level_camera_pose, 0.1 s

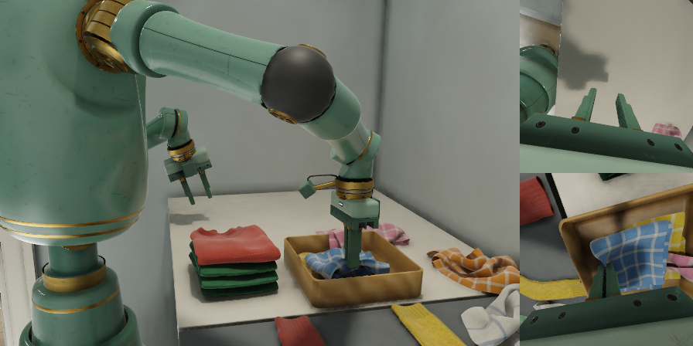R 171 359 804, 1 100 -7, -21 7 97, 2. L -154 352 1184, 29 94 17, 93 -32 20, 36. Base. Camera 1222, 0 24 97, 100 -1 0
R543590451501600493479507597002 L461588546529594517593468520036 B500500500

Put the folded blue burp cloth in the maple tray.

R543591451501600493479507597005
